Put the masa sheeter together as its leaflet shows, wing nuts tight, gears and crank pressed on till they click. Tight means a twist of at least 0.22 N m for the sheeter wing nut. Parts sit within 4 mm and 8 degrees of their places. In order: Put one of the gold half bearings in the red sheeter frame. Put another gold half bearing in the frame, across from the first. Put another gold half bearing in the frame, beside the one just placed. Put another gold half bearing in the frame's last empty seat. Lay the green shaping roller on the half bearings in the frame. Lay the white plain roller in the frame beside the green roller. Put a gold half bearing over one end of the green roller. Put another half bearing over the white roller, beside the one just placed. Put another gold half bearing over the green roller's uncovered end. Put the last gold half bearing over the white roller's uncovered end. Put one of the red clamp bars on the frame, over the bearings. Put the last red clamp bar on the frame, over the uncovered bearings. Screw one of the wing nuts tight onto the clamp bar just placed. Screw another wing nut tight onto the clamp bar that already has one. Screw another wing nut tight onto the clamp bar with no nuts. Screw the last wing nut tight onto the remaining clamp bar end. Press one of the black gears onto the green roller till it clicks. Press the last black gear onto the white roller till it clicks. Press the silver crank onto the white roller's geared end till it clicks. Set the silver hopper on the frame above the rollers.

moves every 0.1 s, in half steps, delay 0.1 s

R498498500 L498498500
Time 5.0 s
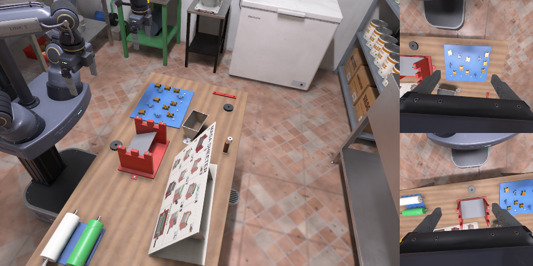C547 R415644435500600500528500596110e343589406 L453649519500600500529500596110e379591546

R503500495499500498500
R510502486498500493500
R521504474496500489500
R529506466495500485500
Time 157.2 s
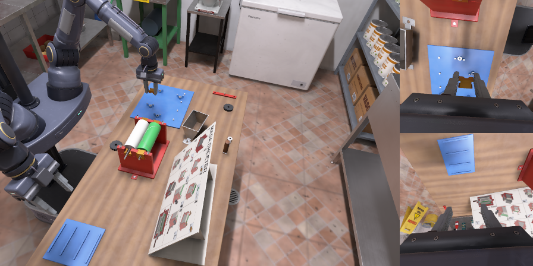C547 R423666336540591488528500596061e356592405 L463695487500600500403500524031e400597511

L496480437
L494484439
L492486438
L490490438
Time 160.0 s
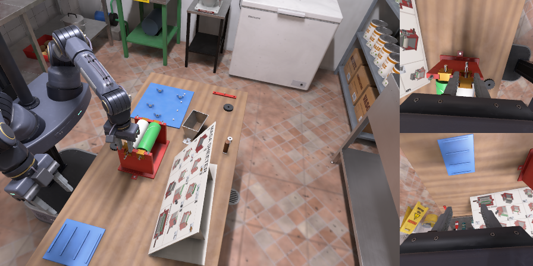C547 R423666335540591488528500596061e356592405 L449696406500600500403500524031e399622465

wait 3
L499498504
L499498506
hold
hold
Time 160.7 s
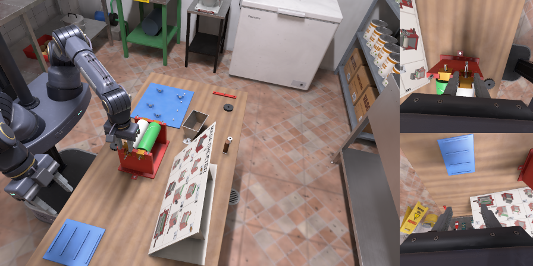C547 R423666335540591488528500596061e356592405 L449696406500600500403500524031e399621465

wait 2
L500500502
hold
L500500502
L500502502
L498504501
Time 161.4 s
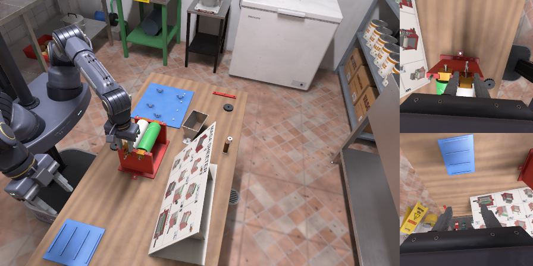C547 R423666335540591488528500596061e356592405 L449696406500600500403500524031e400622465

L498504501
L498504501
L499504504
L499504504
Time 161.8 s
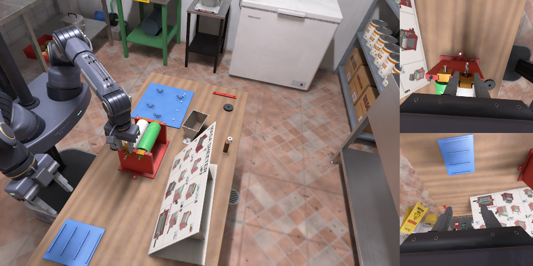C547 R423666335540591488528500596061e356592405 L449697406500600500403500524031e400622465

L500504502
L500506502
L500506502
L500508502
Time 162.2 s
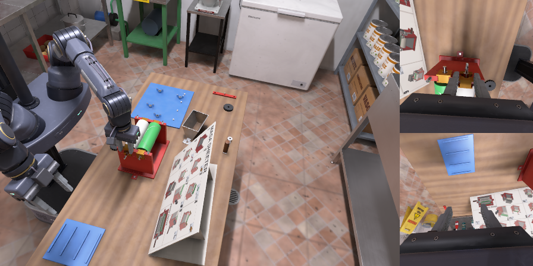C547 R423666335540591488528500596061e356592405 L449699406500600500403500524031e400623465

hold
hold
L500498502
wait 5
L500498502500500500514
L500498502500500500506
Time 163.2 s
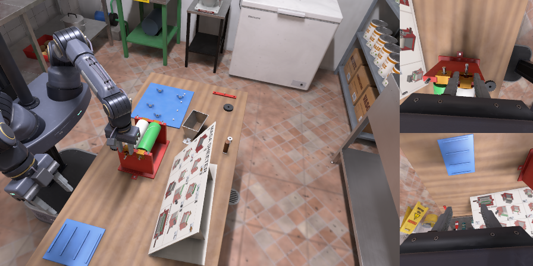C547 R423666335540591488528500596061e356592405 L449700406499600500403499524031e400623464

hold
L500498502499502498500
hold
hold
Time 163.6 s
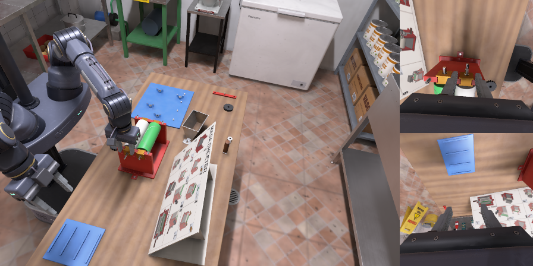C547 R423666335540591488528500596061e356592405 L449700406500600500403500524037e400622465

L499498504
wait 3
R499494504 L498494501
R499482504e502484499 L498482501e502488499
R498464501e504468499 L500466502e502470499
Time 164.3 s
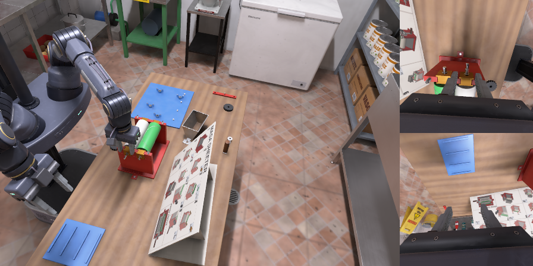C547 R423665336540591488528500596061e356591405 L449699406500600500403500524037e400621465

R498454501e504458499 L499456504e502460499
R499458504e504460499 L499460504e502462499
R499470504e504468499 L498470501e503472497
hold
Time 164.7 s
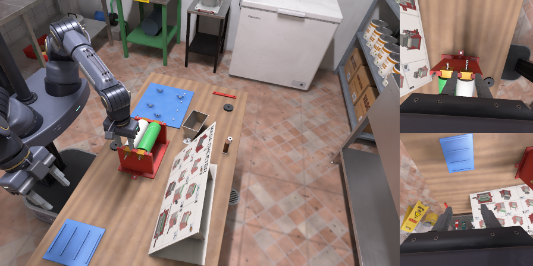C547 R423657335541591488528500596061e356582405 L449690406500600500403500524037e400613465

hold
L499498504
hold
hold
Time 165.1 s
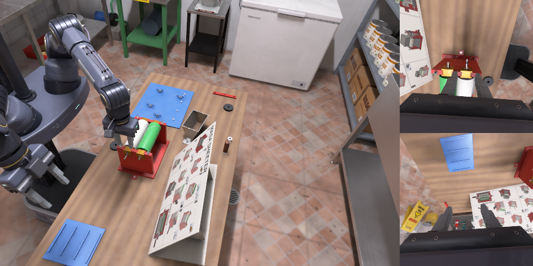C547 R423656335540591488528500596061e356582405 L449690406500600500403500524037e400612465

R501500506500500502475 L499492514500500500503
R506504510 L502486525
R511510515501500504500 L505480540
R512514517503500505500 L504476550500500500496
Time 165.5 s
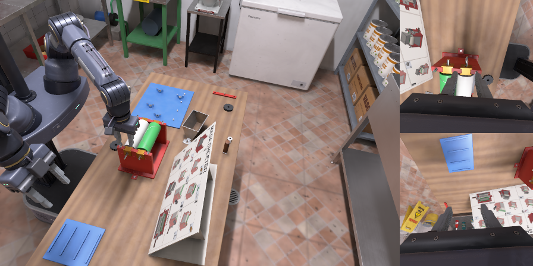C547 R424657336539591488528500596061e358583406 L449688409500600500403500524040e399608468

R516516518502500507500 L506474561
R518518519502500509500 L507476565500504500500
R520520521502498509500 L510482568500516500506
R520520521502498507500 L513488567500528500500
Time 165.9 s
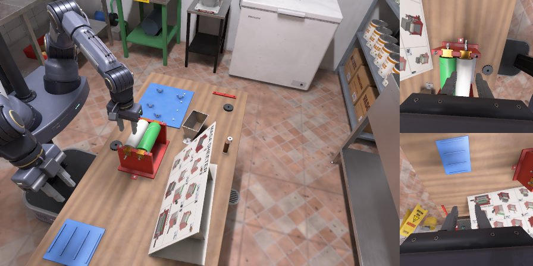C547 R428661340534594490528500596036e364585407 L451683422500600500404500527036e398600477

R520520521502500507500 L513494567502534500500
R520520521502500507500 L513498567502534500500
R519520523502500507500 L515498567500534500500
R519520523502500509500 L515496567500536500500
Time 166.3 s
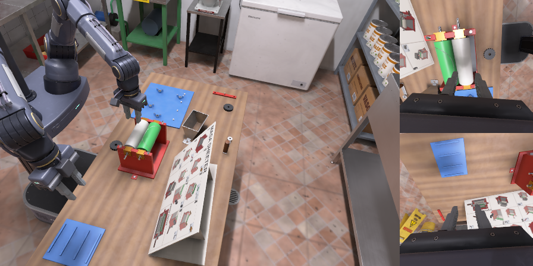C547 R432666344529595492528500596036e370587408 L454682436500600500413500550036e400595487

R520518521500500508500 L513496567500536500500
R518518521501500506500 L513496565500534500500
R518520521502500507500 L515496565500534500500
R518520521502498507500 L513498565500534500500
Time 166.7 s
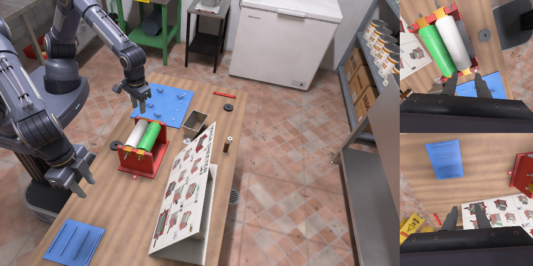C547 R437671348523597493528500596036e376590410 L457682450500600500429500571036e402591497

R520518521502498507500 L513500565500534500500
R518518521502500509500 L513498565502534500500
R518520521502500509500 L513498565502534500500
R520520521502500507500e533524510 L513498565500534500500
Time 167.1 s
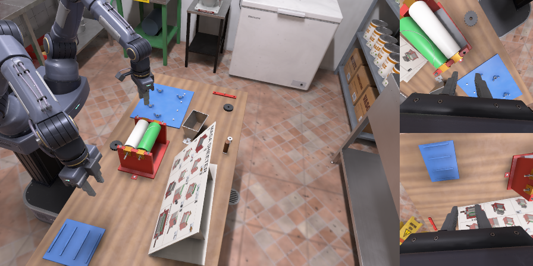C547 R441675352517598495527500596036e382594411 L461682464500600500450500587036e403589507

R520520521502500507500 L513498567500534500500
R518518521502498507500 L515498567500534500500
R518518519502500507500 L513498565500534500500
R518520519502500509500 L513498565500536500500
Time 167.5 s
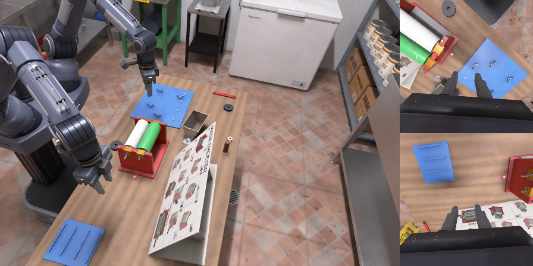C547 R446680357512599497526500596036e388599413 L464682478500600500474500597036e403588516

R520520519502500509500 L515498567500536500500
R520520521502500507500 L515498567500534500500
R520520521502498507500 L513498565502534500500
R516518518502498507500 L512498562502534500500
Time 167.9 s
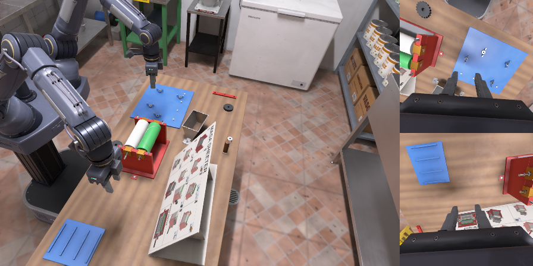C547 R450685361505600498526500596036e393604414 L467682492500600500500500600036e404588524

R515516514501500506500 L512498554500530500500
R511514513501500504500 L508498543500524500500
R510510511501500502500 L507498532500518498500
R505506505501500502500 L503500523500512498500
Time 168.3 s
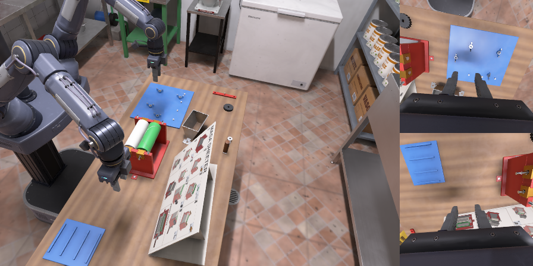C547 R453688364501600499526500597036e396608414 L470681503500600500521500598036e403588529

R501502502 L499500512
hold
hold
hold
hold
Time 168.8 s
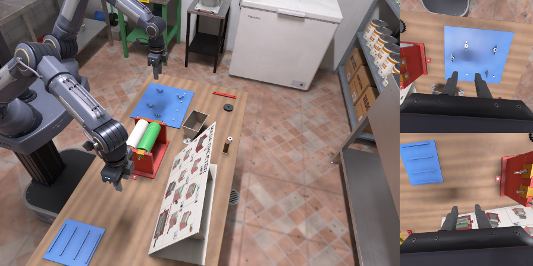C547 R454689364500600500526500597036e397608414 L470682505500600500524500597036e403588530

hold
L497498497
hold
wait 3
B503496500
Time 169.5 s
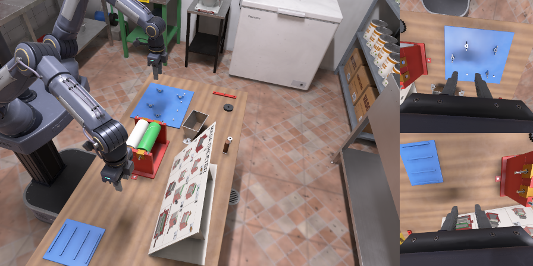C547 R454689364500600500526500597036e397608414 L470682504500600500524500597036e403588530

B508488500
B513478500
B518470500
B523463500
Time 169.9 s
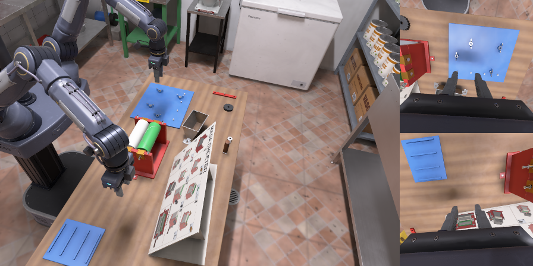C547 R457689355500600500526500597036e400609404 L472682495500600500524500597036e406589520

B528456500
B531450501
B533446501
B535444500
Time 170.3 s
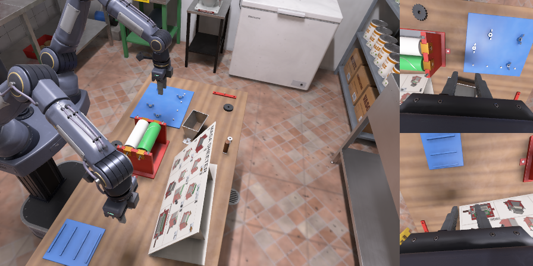C547 R464689331500600500526500597036e406609381 L479682472500600500524500597036e412589497

L498498500 B536443500
B536442500
B535443500
B534445500
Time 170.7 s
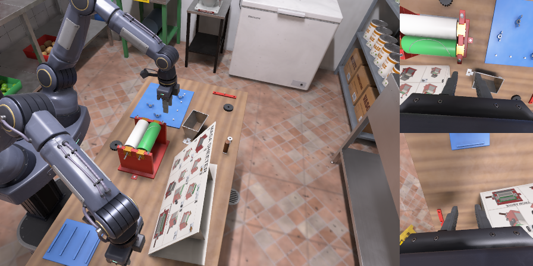C547 R471689303500600500526500597036e414608352 L487682443500600500524500597036e420588468

B530452500
B528455500
B524462500
B519470500
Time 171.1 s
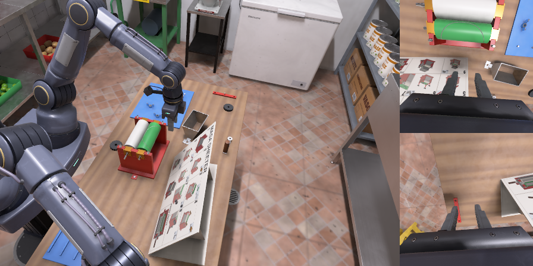C547 R477689281500600500526500597036e420608331 L493682421500600500524499597036e426588447

B514478500
B508487500
hold
hold
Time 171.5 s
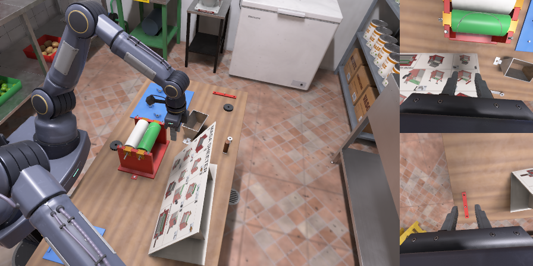C547 R479689274500600500526500597036e422608323 L495682414500600500524500597036e428588439

hold
hold
hold
hold
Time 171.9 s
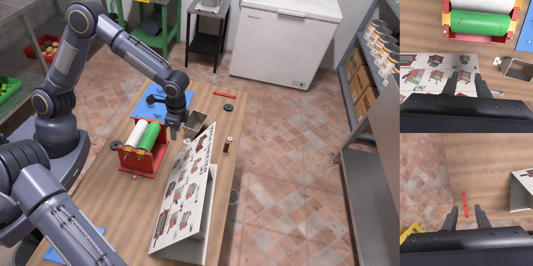C547 R479689274500600500526500597036e422608323 L495682414500600500524500597036e428588439

R498498501
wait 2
R502506499
R507516496
R512526495
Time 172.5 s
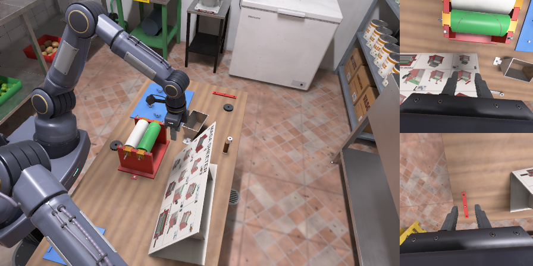C547 R480691274500600500526500597036e423610323 L495682414500600500524500597036e428588439

R516532492
R518540492500498500500
R521544491
R523544489
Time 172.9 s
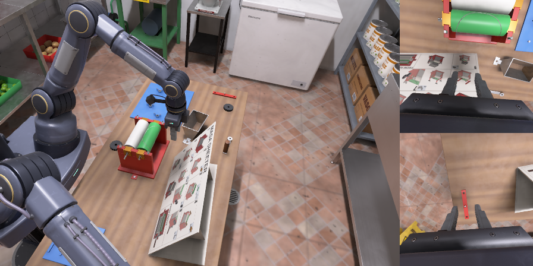C547 R485699272499600500525500597036e427617320 L495682414500600500524500597036e428588439

R524544487500498498500
R521544489
R521546489
R523548491
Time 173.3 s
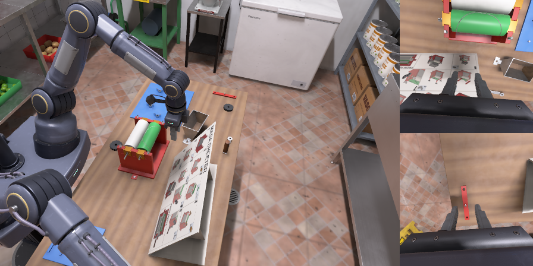C547 R490709269500600500524500597036e431626315 L495682414500600500524500597036e428588439

R523546489
R523544489499498498500
R520544493
R514546495
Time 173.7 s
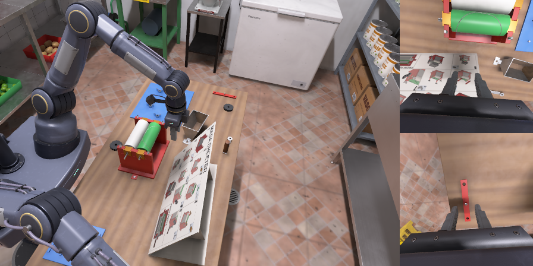C547 R495720267501600500523500597036e434637311 L495682414500600500524500597036e428588439

R508548494500500500500
R503542497
R498536500
R498524501
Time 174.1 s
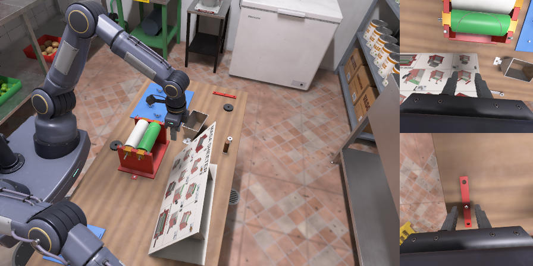C547 R497729267500600500523500597036e435645309 L495682414500600500524500597036e428588439

R498516501
hold
R498502501
hold
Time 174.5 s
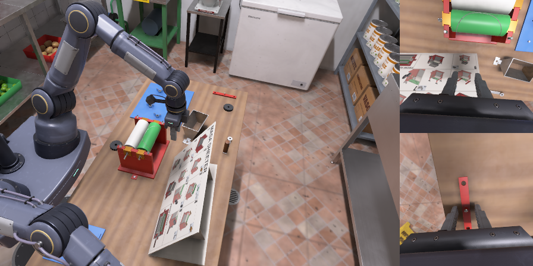C547 R497732267500600500523500597036e436646309 L495682414500600500524500597036e428588439

hold
R498498500
R498500500
R498502501
R498504501
R498504501
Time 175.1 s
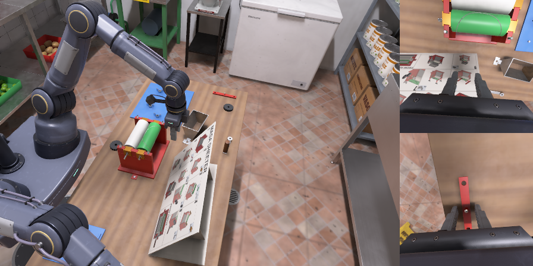C547 R497732267500600500523500597036e436647309 L495682414500600500524500597036e428588439

R498504500
R498502500
R498502501
R498502501
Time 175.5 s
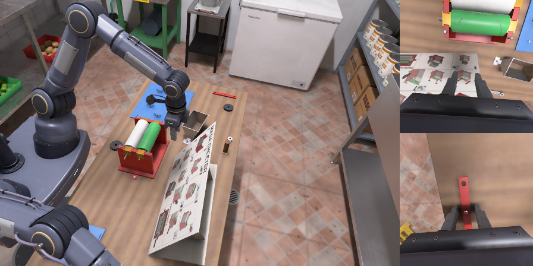C547 R497733266500600500523500597036e436647308 L495682414500600500524500597036e428588439

R498504500e503514503
R498504500
R498504501
R498504501
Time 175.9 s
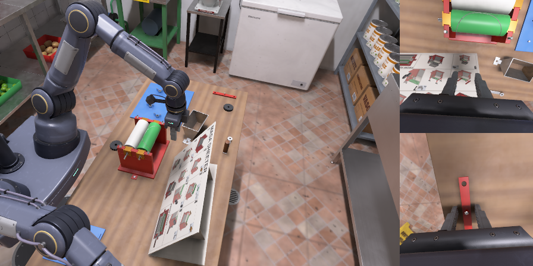C547 R497734266501600500523500597036e436649309 L495682414500600500524500597036e428588439

R498498501
hold
hold
hold
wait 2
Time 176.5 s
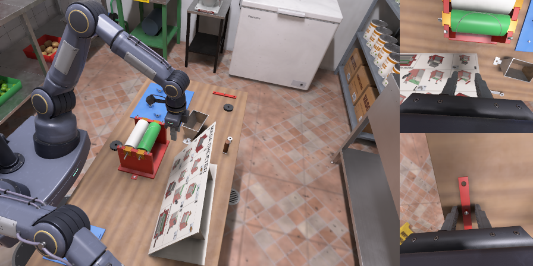C547 R497734266500600500523500597036e436648309 L495682414500600500524500597036e428588439

R498498501500500500464
hold
hold
hold
hold
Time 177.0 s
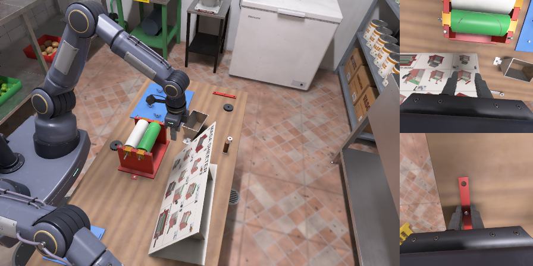C547 R497734266500600500523500597017e436648309 L495682414500600500524500597036e428588439

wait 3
R496492501
R496486501
R498482501
R496480501
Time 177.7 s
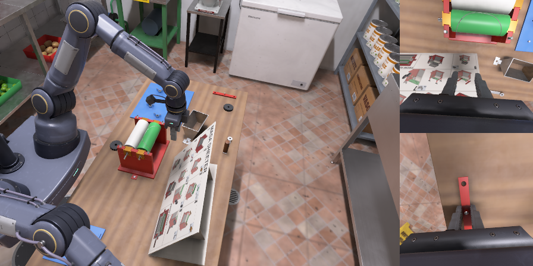C547 R497732267500600500523500597017e436647310 L495682414500600500524500597036e428588439

R496480501
R496482501
R495488503
hold
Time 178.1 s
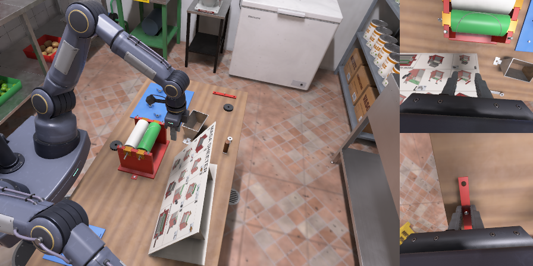C547 R496729267500600500523500597017e436644310 L495682414500600500524500597036e428588439

hold
hold
R493490502
R487480503
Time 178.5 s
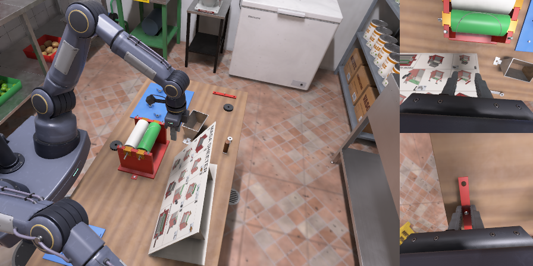C547 R496729267500600500523500597017e436643311 L495682414500600500524500597036e428588439

R480466506
R476460507
R473454510
R466454512
